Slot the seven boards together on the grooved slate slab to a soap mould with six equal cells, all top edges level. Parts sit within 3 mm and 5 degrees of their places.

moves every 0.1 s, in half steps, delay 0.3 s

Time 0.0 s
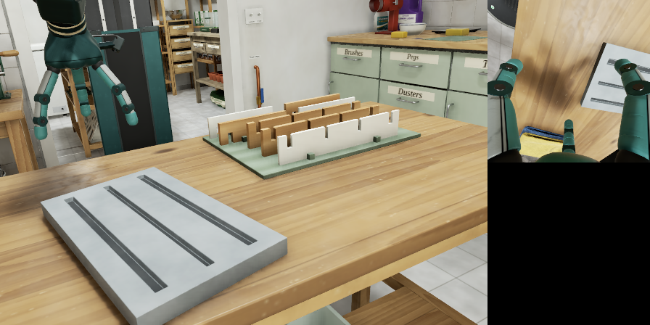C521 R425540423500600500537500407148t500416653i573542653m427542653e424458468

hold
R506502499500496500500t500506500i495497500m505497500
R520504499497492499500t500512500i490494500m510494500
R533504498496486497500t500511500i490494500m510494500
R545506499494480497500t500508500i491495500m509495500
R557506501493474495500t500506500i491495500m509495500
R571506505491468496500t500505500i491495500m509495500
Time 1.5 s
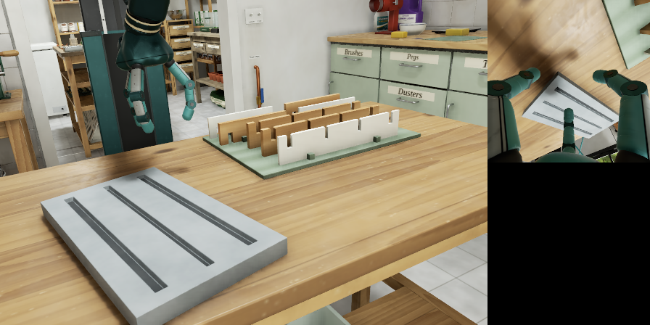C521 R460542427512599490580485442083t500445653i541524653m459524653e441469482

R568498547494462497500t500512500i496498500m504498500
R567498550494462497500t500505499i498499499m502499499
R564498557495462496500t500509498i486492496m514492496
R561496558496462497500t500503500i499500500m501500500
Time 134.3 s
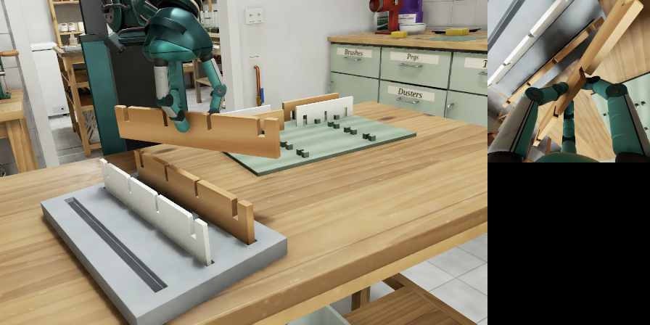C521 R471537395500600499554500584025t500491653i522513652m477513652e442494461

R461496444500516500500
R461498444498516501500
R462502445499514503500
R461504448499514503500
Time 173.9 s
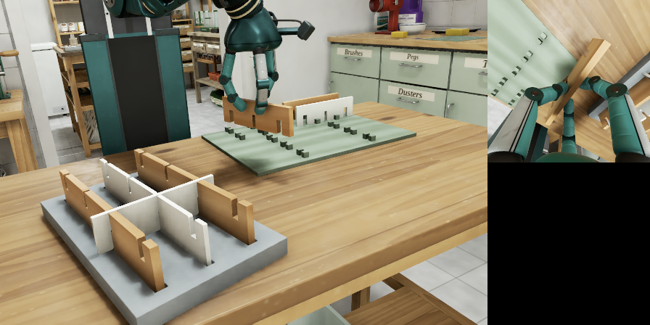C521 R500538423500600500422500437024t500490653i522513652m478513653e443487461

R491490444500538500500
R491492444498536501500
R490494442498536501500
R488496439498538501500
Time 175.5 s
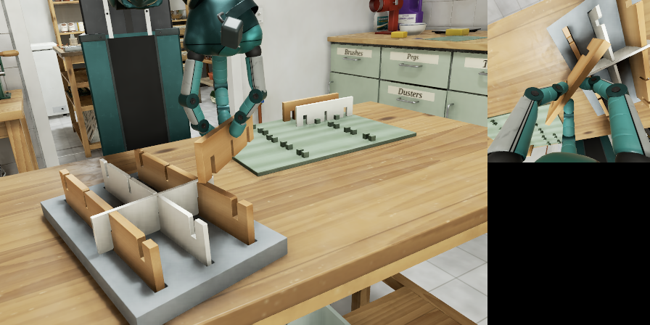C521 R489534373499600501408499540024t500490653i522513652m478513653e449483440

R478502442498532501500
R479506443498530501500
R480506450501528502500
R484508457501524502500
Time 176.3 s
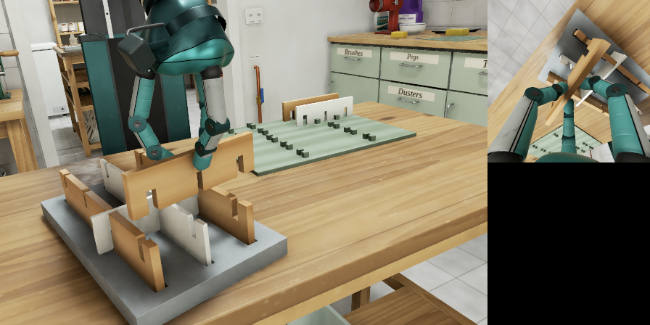C521 R481536351499600502433498574024t500490653i522513652m478513653e451478426

hold
R500502500498500501500
hold
hold
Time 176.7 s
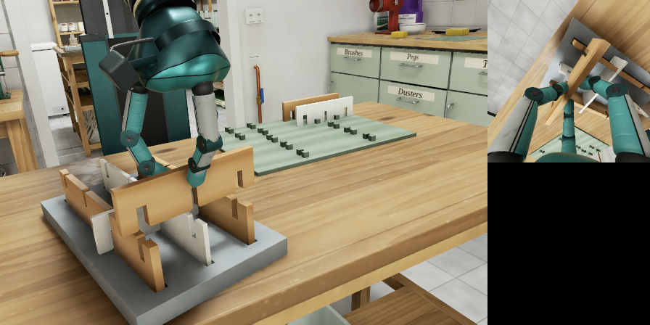C521 R480538348499600502436497577024t500490653i522513652m478513653e451476424

hold
R500502500499500498500
R498506501
R498510501
R498512501
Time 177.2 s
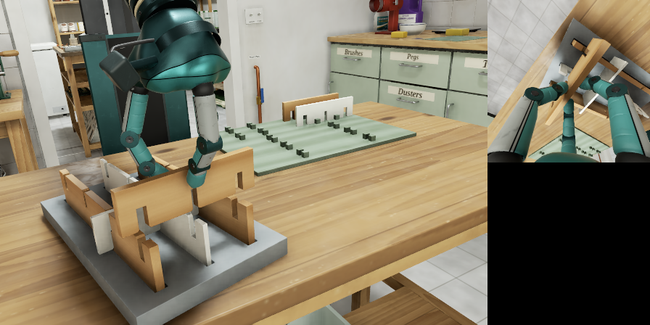C521 R480538348498600502437498577024t500490653i522513652m478513653e451477424

R500512500
R499510498
R499510498
R499512498499500498500
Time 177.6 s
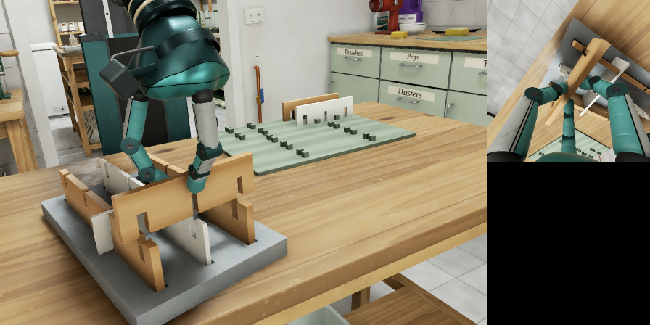C521 R480540348499600501437498577024t500490653i522513652m478513653e451477424

R498514501
R498514501
R502512499
R502510499
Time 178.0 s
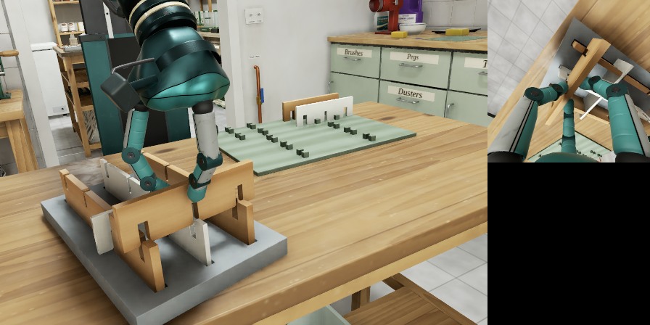C521 R480543348500600501437499577024t500490653i522513652m478513653e451476424

R500508500
hold
R500500500
hold
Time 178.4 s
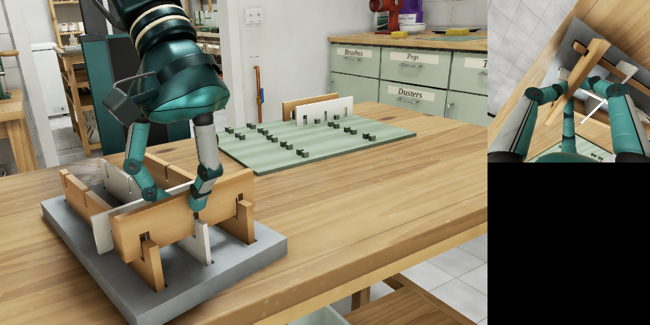C521 R480545348500600501437499577024t500490653i522513652m478513653e451476424

hold
R500500500
R498504501
R498506501
hold
R500502500
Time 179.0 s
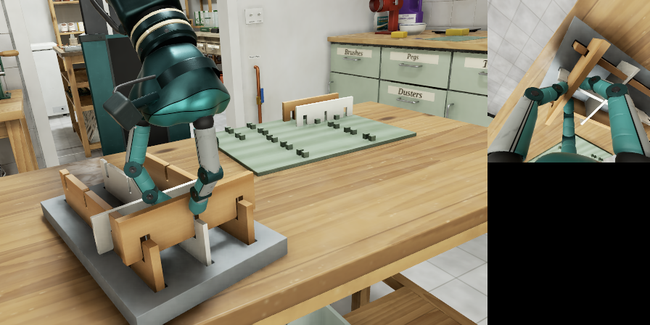C521 R480546348500600501437499577024t500490653i522513652m478513653e451476424

R502504499
R502504499
R501504502
R501504502
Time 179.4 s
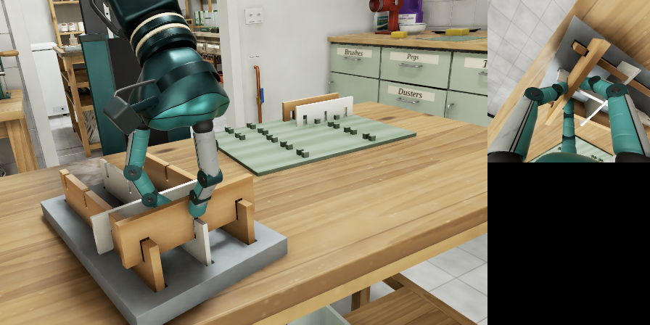C521 R480547348500600501437499577024t500490653i522513652m478513653e451476423

hold
R500500500
hold
hold
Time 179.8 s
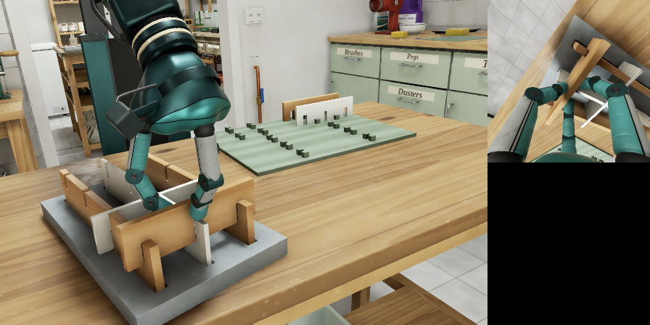C521 R480548348500600501437499577024t500490653i522513652m478513653e451476423

Rt500498500i502501500m498501500
hold
Rt500498500
Rt500498500i502501500m498501500
Ri502501500m498501500
Rt500498500i503501500m498501500
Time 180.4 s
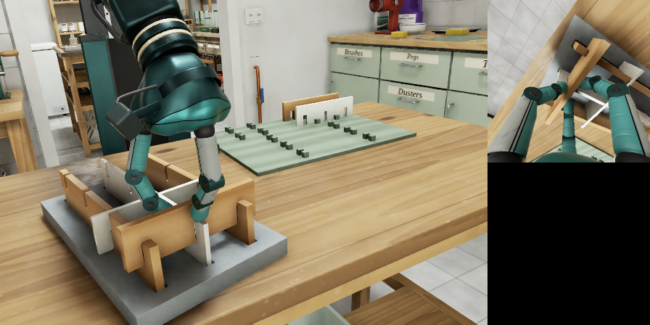C521 R480548348500600501437499577028t500488654i524514652m476514653e451476423

Rt500498499i503502500m498501499
Rm498501499
Rt500498499m497502500
hold
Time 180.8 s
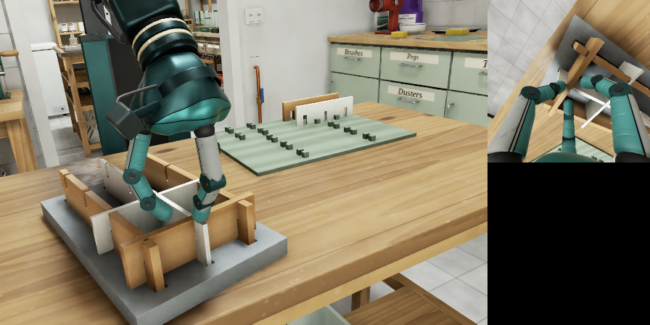C521 R480548348500600501437499577033t500486653i527515652m474515652e451476423

Rt500498499
Rt500498499
R500498500t500489500i496498500m504497500
R504486503500498500500t500486501i499499500m501499500
R509474509500494500500
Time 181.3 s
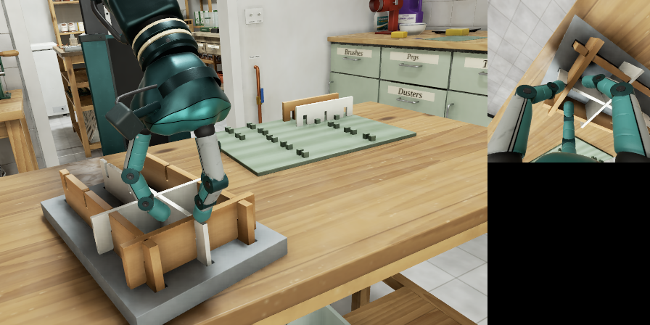C521 R480548348500600501437499577038t500483652i528516652m471516652e451476423

R516470521500484500500
R523474535500476500500
R533482548500470500500
R543486559500464500500
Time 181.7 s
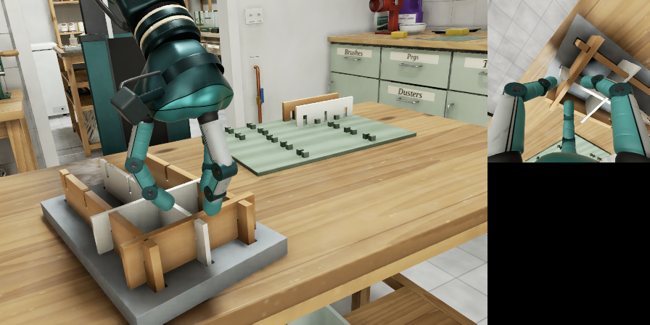C521 R482543350500600501432499574045t500469653i527515652m473516652e451477426

R545490564500462500500
R545494564502462499500
R544498565502462499500
R544498565502462499500
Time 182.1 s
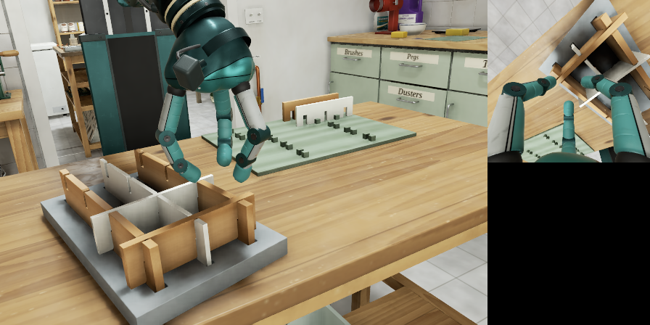C521 R490540362499600500416500555046t500469653i527516652m473516652e452481433

R544500565502462499500
R545500567502462499500
R541500569500462500500
R539500570500460500500
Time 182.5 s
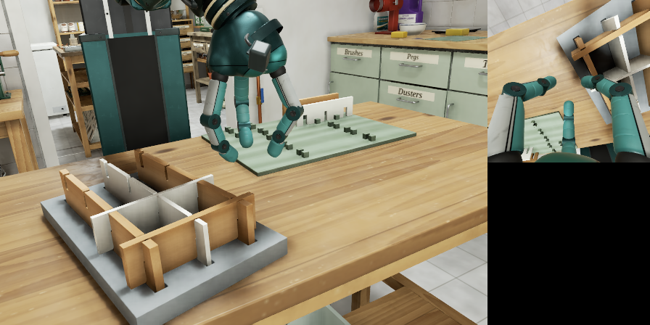C521 R499540376500600500404500529046t500469653i527516652m473516652e452483440

R539502572502460499500
R539502572502462499500
R537502573502462499500
R537498573502462499500
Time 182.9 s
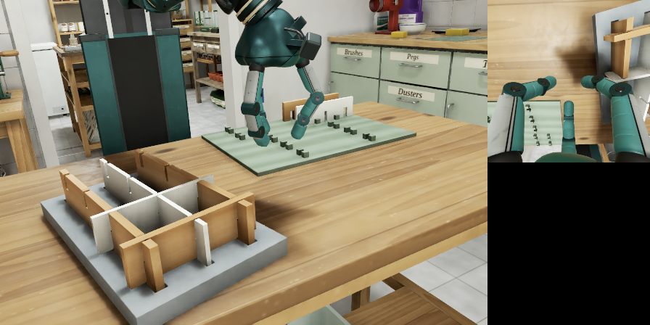C521 R508540391499600500400499500046t500469653i527516652m473516652e453484445

R536498572502462499500
R535498570502462499500
R531500572502462499500
R529502575500462500500
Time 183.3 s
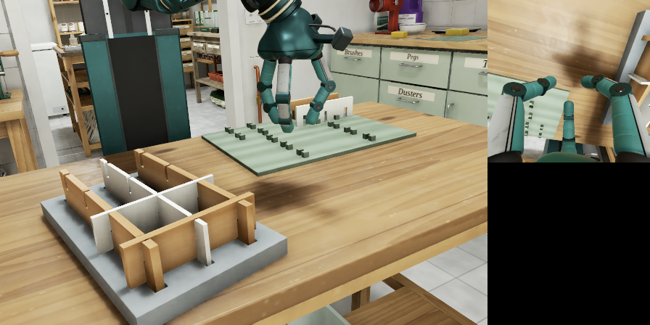C521 R516540407500600500404500472046t500469653i527516652m473516652e454485450

R528502578500462500500
R526500579502462499500
R523502578502462499500
R521504577502462499500
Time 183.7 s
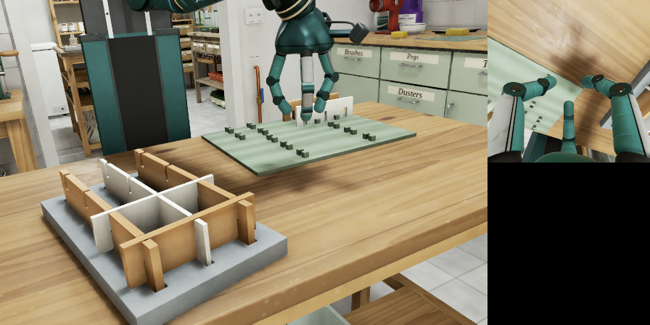C521 R522540422500600500415499447046t500469653i527516652m473516652e455485453

R521500577503462501500
R521496577503462501500
R523498578500462500500
R524502580500462500500
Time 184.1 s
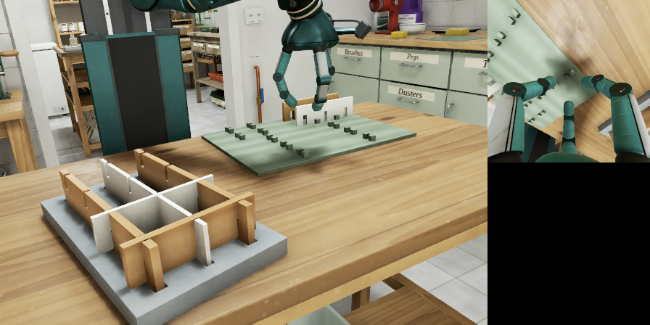C521 R527540439500600500434500425046t500469653i527516652m473516652e457485456

R523504581502462499500
R520504580502460499500
R517504579502462499500
R517504579502462499500
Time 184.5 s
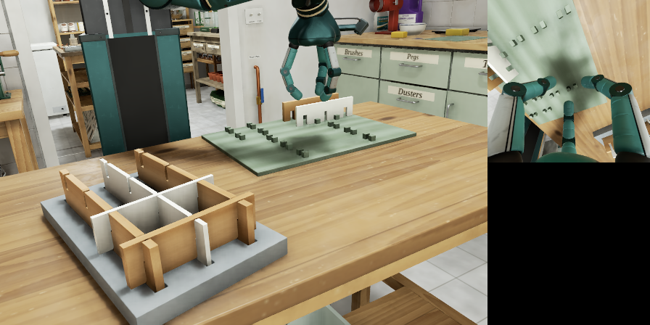C521 R532540456499600500457499410046t500469653i527516652m473516652e461485458

R515506583503462501500
R514504586502462499500
R511506585502462499500
R510510583500462500500
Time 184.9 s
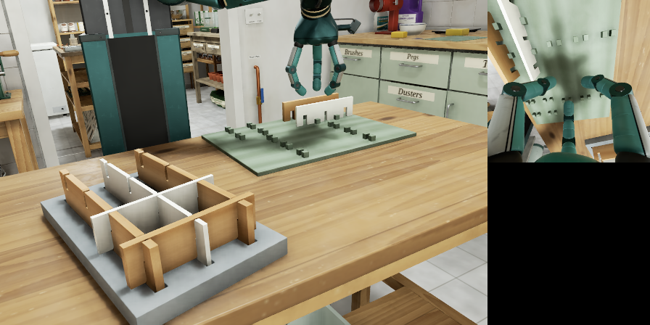C521 R535541473499600500485500401046t500469653i527516652m473516652e467483462

R509510581500462500500
R507506578502462499500
R507508573503466501500
R505510565503470501500
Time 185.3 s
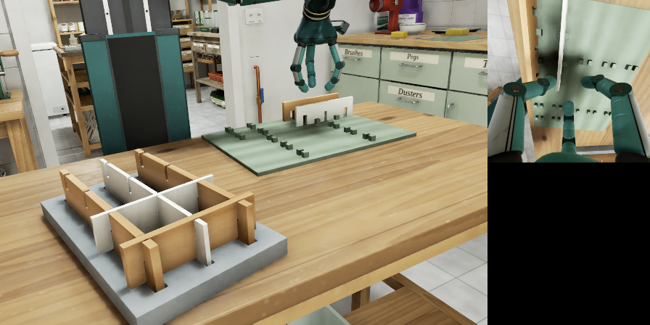C521 R537543491500600499513499401046t500469653i527516652m473516652e474480468

R503512553502474499500
R499514541502480499500
R498514530500486500500
R496512522500490500500
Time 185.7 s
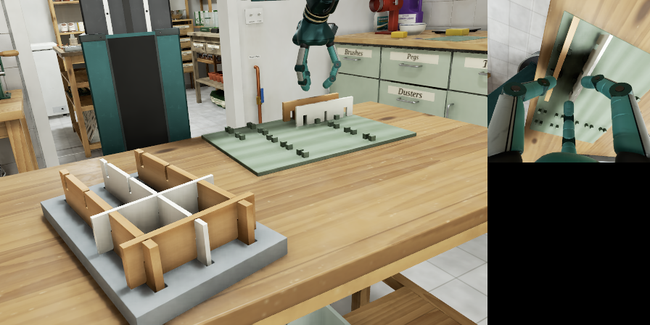C521 R538546505500600500536500407046t500469653i527516652m473516652e482476474

hold
R499502503500498500500
hold
hold
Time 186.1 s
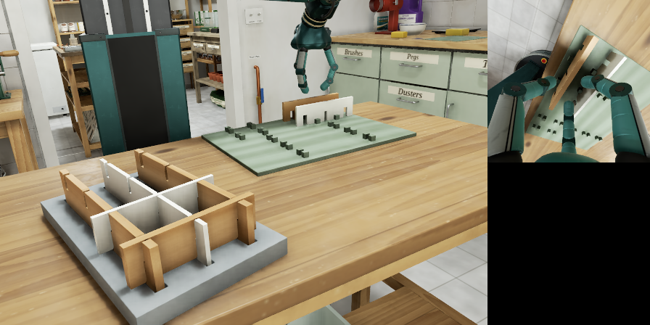C521 R538548510500600500543500410046t500469653i527516652m473516652e484474477

R500504500
R500510500
R500516500
R500520500502498499500
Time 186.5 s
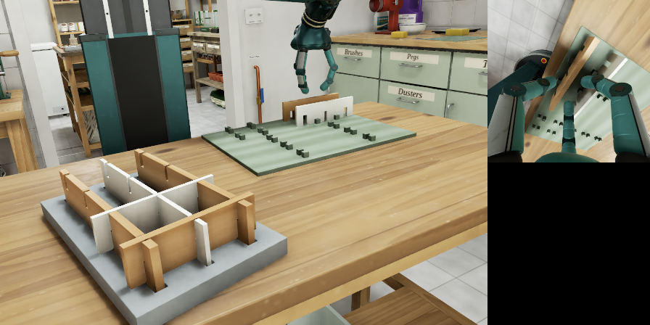C521 R538548510500600500543500410046t500469653i527516652m473516652e484474477

R503522501e513486502
R501522502
R500518500
R498516501
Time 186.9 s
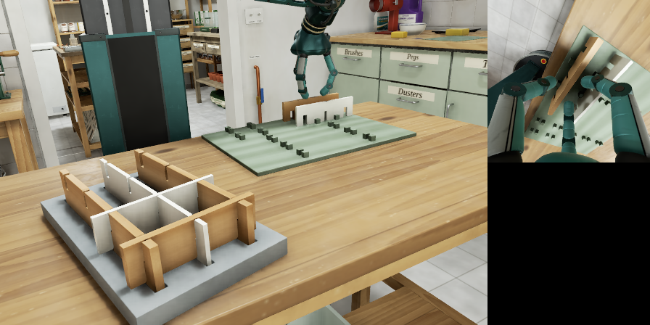C521 R538552510500600501544501410046t500469653i527516652m473516652e486472478

R500510500
R500506500
hold
hold
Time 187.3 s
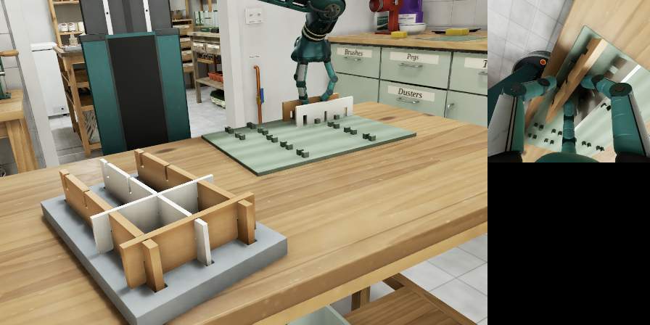C521 R538556510500600501544501410046t500469653i527516652m473516652e488471478

hold
Rt500502501i498499501m502499501
hold
Rt500502501i498499500m502499500
Rt500502501i497498500m503498500
Rt500502500i497498499m503498499
Rt500502501
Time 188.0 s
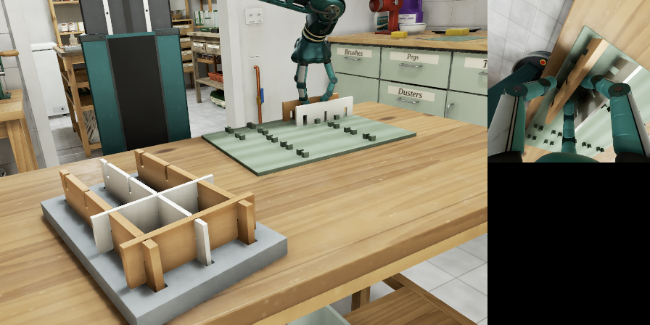C521 R538556510500600501544501410042t500471654i525515653m475515653e488470478

Rt500502501m502499500
Rt500502501
Rt500502500
Rt500502500
Rt500502500
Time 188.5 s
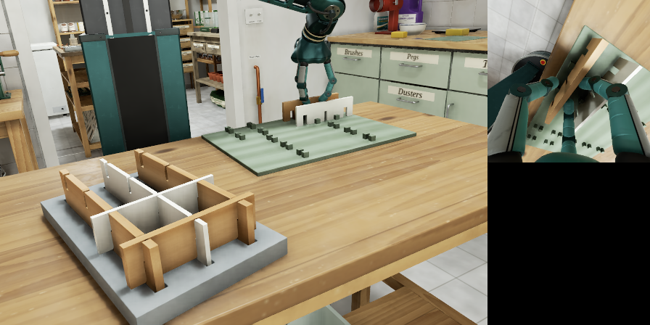C521 R538556510500600501544501410036t500474655i523513652m478513653e488470478

Rt500502500
Rt500502500
Rt500502500
Rt500502500
Rt500502500
Rt500503500
Rt500503500
Rt500503500
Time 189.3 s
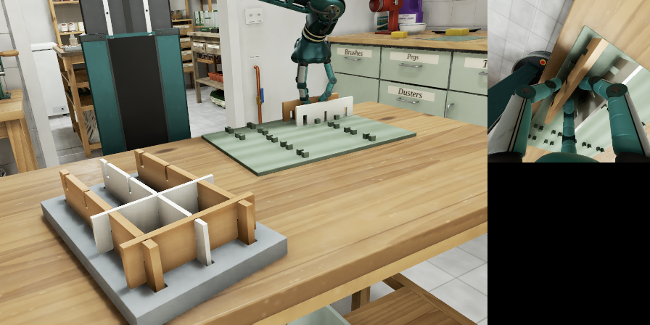C521 R538556510500600501544501410032t500479655i523513652m478513653e488470478

Rt500504499
Rt500504499
Rt500504499
Rt500504499
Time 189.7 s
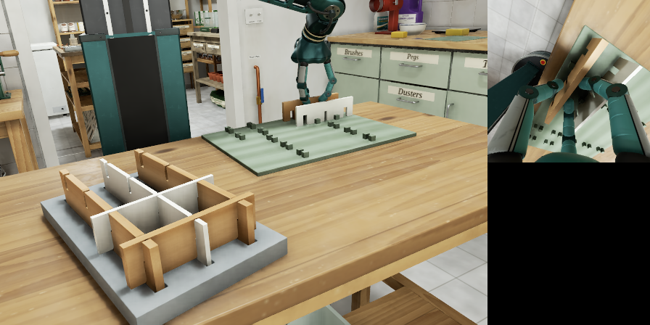C521 R538556510500600501544501410029t500483655i523513652m478513653e488470478

Rt500504499
Rt500504499
Rt500504499
Rt500504499i499499500m500500499
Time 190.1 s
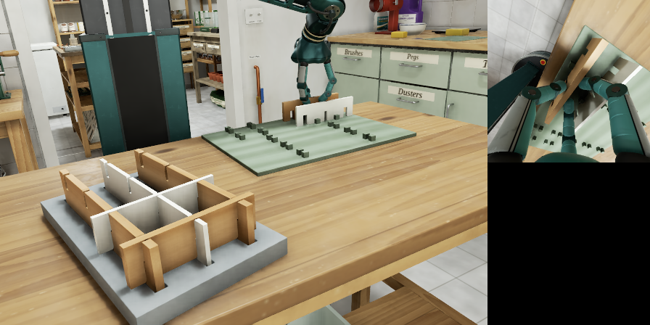C521 R538556510500600501544501410026t500487654i523513652m478513653e488470478

Rt500504499
Rt500505498
Rt500506497i498499500
Rt500506497m502499500
Rt500507497
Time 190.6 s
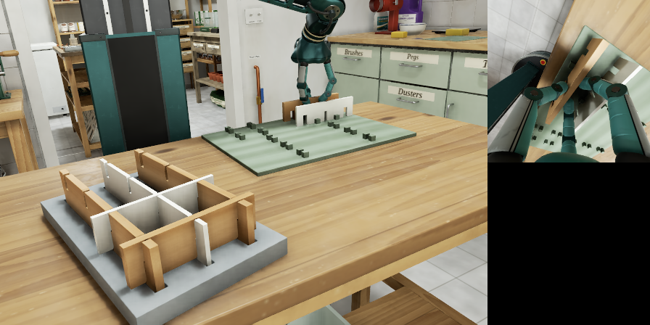C521 R538556510500600501544501410025t500489654i523513652m477513652e488470478

hold
R500496500
R501490502
R501486502
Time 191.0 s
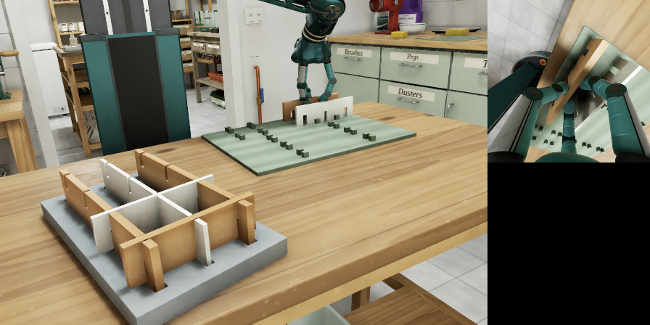C521 R538556510500600501544501410025t500490653i522513653m477513653e488470478

R500480500
R500476500
R500472500
R499472498
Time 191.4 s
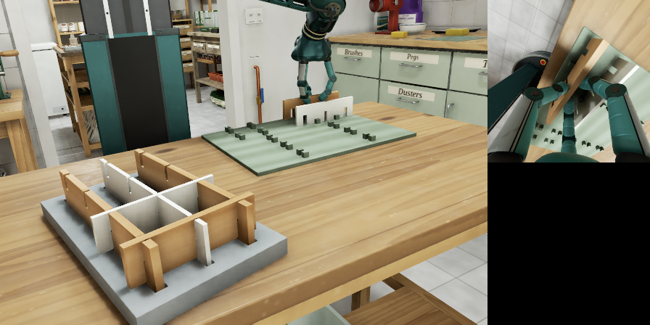C521 R538554511500600501544501410025t500490653i523513653m477513653e487471478

R499474498
R499478498
R500486500
hold
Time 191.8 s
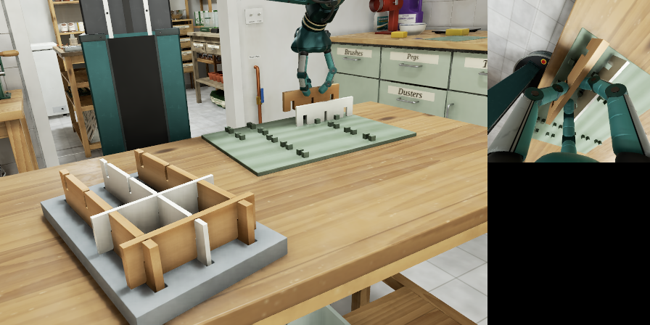C521 R538548510500600501544501410025t500490653i523513653m477513653e484473477

hold
hold
R499486498500502500500
R496472493500504500500
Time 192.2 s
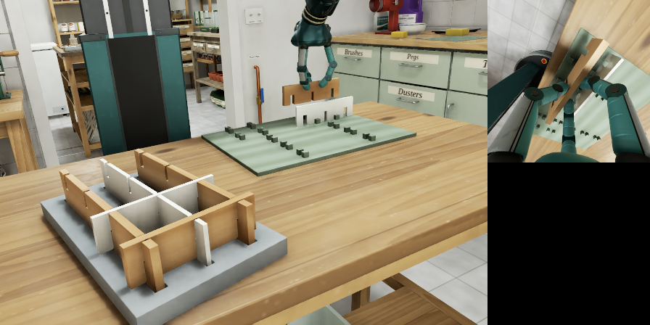C521 R538546510500600501544501410025t500490653i523513653m477513653e484473477

R489466474498514501500
R480468454498524501500
R475478441500532500500
R475486436500536500500
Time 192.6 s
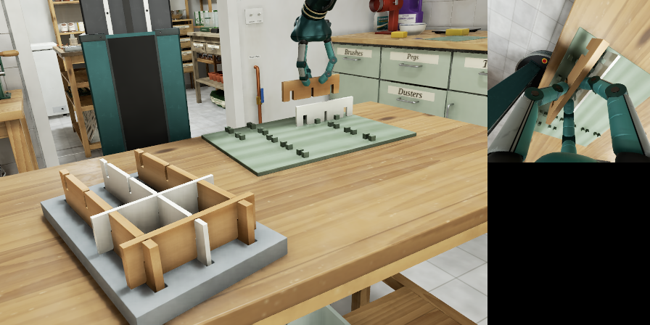C521 R538541508500600500540500408025t500490653i523513653m477513653e481475475

R475494436498536501500
R478498437498536501500
R478498437498536501500
R475498436499536498500
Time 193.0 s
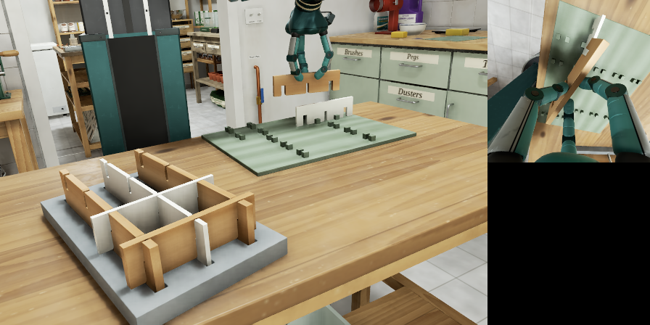C521 R532538495500600500516500401025t500490653i523513653m477513653e470481469

R474496434499536498500
R473494433498536501500
R471496434498538501500
R470500435500538500500
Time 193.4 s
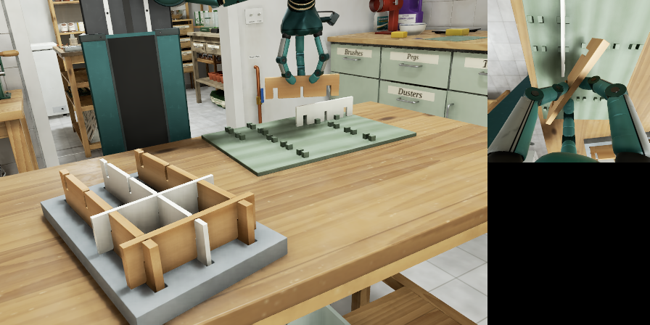C521 R527537482500600500489500401025t500490653i523513653m477513653e459485465

R467498438500536500500
R465494442498536501500
R463494443498536501500
R463496443498536501500
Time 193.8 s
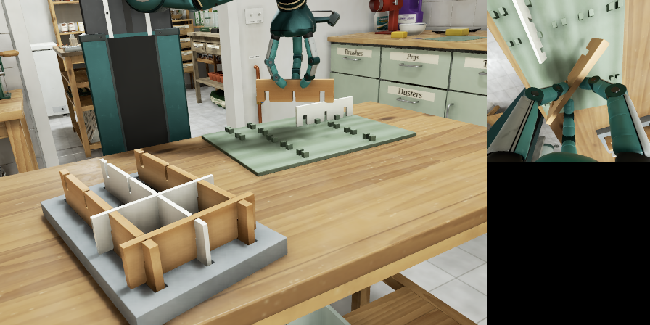C521 R521536468500600501462501407025t500490653i523513653m477513653e450486463

R463498443498538501500
R463498443497538499500
R460496442500536500500
R458496443500536500500
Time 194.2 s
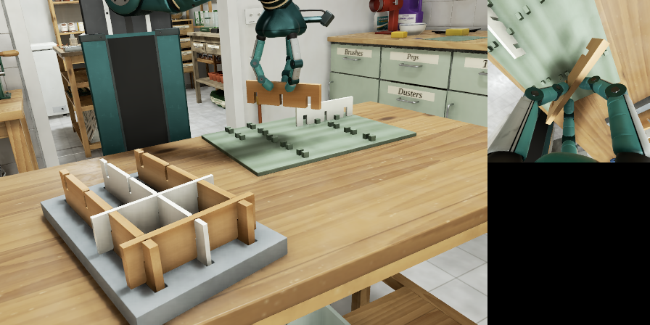C521 R513535455500600500439500421025t500490653i523513653m477513653e441487464

R460496446498538501500
R460498451498536501500
R457498453498536501500
R454498452498536501500
